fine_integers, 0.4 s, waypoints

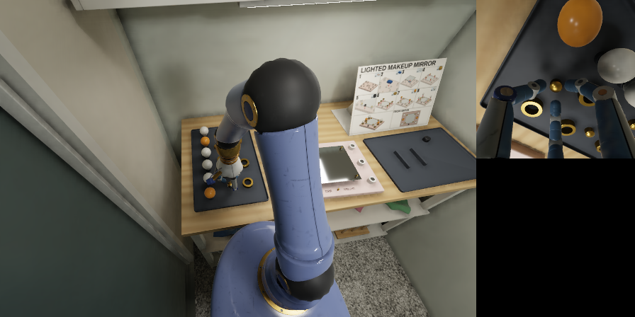R 405 113 36, 0 0 -100, 98 19 0, 33, tips 0 -24 147, 21 12 146, -21 12 146. Base. Camera 13 140 706, 59 -9 -80, -15 -99 0
40466,11251,3576,-19963,-24252,82,3300,0,-2446,14674,2105,1208,14639,-2148,1231,14647,0,0,0

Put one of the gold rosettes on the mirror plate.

40491,11273,1869,-19931,-24217,-28,3326,0,-2468,14682,2148,1262,14670,-2145,1220,14651,-1,-3,0
